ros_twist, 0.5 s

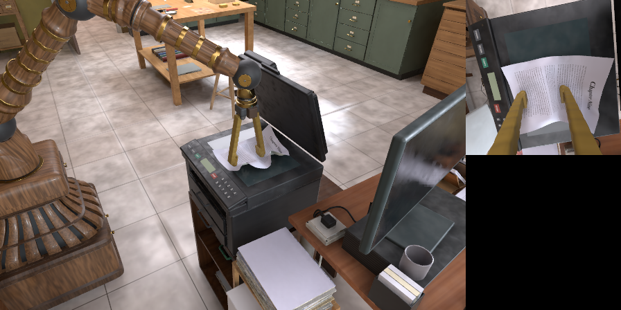R 826 -633 861, 0 0 -100, 100 -4 0, 95. Camera 311 -1480 1585, 38 71 -59, 87 -49 -3

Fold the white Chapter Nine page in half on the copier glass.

twist: {linear: {x: 0.037, y: 0.034, z: -0.002}, angular: {x: 0.00, y: 0.00, z: -0.53}}
gripper: {position: 0.095}
